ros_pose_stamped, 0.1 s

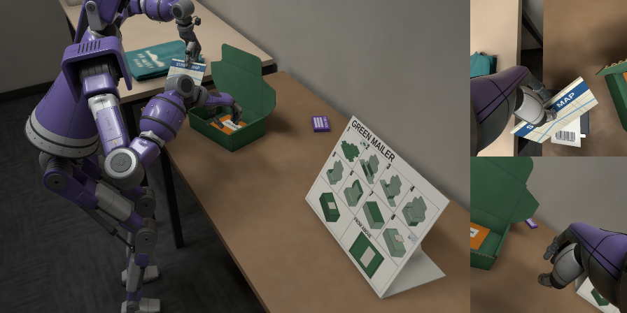R 431 -221 973, 20 5 -98, 95 25 21, 28, tips 15 26 125, 21 68 125, 4 68 125, -12 68 122. L 353 293 950, -39 -43 -81, -55 -60 58, 1, tips 15 -38 124, 22 -55 125, 4 -54 125, -12 -60 121. Base. Camera 274 -1629 1818, 10 82 -57, 98 -17 -7
right_pose: {position: {x: 0.4308, y: -0.2213, z: 0.9730}, orientation: {x: 0.607, y: 0.788, z: 0.083, w: 0.066}}
right_gripper: {position: 0.0275}
right_thumb: {thumb_x: 0.0147, thumb_y: 0.0256, thumb_z: 0.1248}
right_index: {index_x: 0.0212, index_y: 0.0680, index_z: 0.1255}
right_middle: {middle_x: 0.0038, middle_y: 0.0682, middle_z: 0.1252}
right_ring: {ring_x: -0.0124, ring_y: 0.0681, ring_z: 0.1218}
left_pose: {position: {x: 0.3531, y: 0.2930, z: 0.9496}, orientation: {x: 0.888, y: -0.343, z: -0.108, w: 0.286}}
left_gripper: {position: 0.0010}
left_thumb: {thumb_x: 0.0155, thumb_y: -0.0385, thumb_z: 0.1238}
left_index: {index_x: 0.0215, index_y: -0.0550, index_z: 0.1245}
left_middle: {middle_x: 0.0040, middle_y: -0.0540, middle_z: 0.1250}
left_ring: {ring_x: -0.0120, ring_y: -0.0600, ring_z: 0.1207}
base: {forward: 0.0000, left: 0.0000, turn_left: 0.000}

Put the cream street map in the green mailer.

right_pose: {position: {x: 0.4308, y: -0.2213, z: 0.9731}, orientation: {x: 0.607, y: 0.788, z: 0.083, w: 0.066}}
right_gripper: {position: 0.0279}
right_middle: {middle_x: 0.0038, middle_y: 0.0689, middle_z: 0.1256}
right_ring: {ring_x: -0.0124, ring_y: 0.0684, ring_z: 0.1220}
left_pose: {position: {x: 0.3388, y: 0.2647, z: 0.9494}, orientation: {x: 0.863, y: -0.407, z: -0.120, w: 0.274}}
left_gripper: {position: 0.0000}
left_thumb: {thumb_x: 0.0149, thumb_y: -0.0533, thumb_z: 0.1180}
left_index: {index_x: 0.0208, index_y: -0.0472, index_z: 0.1217}
left_middle: {middle_x: 0.0043, middle_y: -0.0490, middle_z: 0.1228}
